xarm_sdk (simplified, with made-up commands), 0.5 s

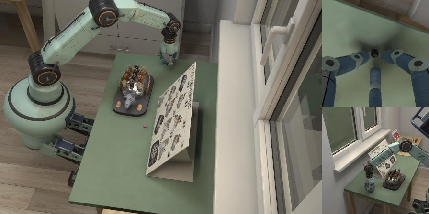R 493 294 23, 0 0 -100, 98 -21 0, 21, tips 0 -19 147, 16 9 147, -16 9 146. Base. Camera 587 -961 1210, -6 62 -78, 99 13 2
arm.set_servo_cartesian([492.9, 293.7, 22.5, 179.9, 0.1, 78.0])
arm.set_gripper_position(125)
arm.move_thumb(0.0, -18.7, 146.6)
arm.move_index(15.9, 9.1, 146.7)
arm.move_middle(-15.8, 9.0, 146.3)
base.move(0.0, 0.0, 0.0)

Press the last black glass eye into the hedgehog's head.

arm.set_servo_cartesian([492.0, 293.5, 18.3, 179.8, 0.0, 78.0])
arm.move_thumb(0.0, -18.2, 146.6)
arm.move_index(15.3, 9.3, 146.7)
arm.move_middle(-15.9, 9.0, 146.3)
base.move(0.1, -0.2, 0.0)
